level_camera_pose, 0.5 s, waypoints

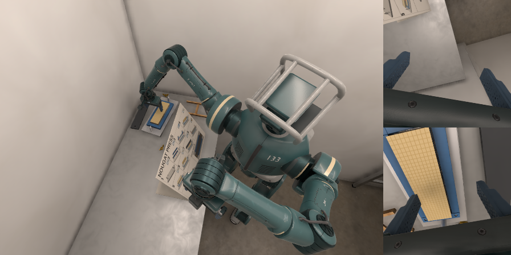R -232 986 804, 6 98 17, -95 1 31, 88. L 35 618 149, 0 100 0, 74 0 -67, 110. Base. Camera 1073, 0 83 55, 100 0 0
R442746451506598517405501531088 L509655287500600500574500433110 B500500500

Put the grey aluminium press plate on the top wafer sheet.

R426748455502599517403499523088
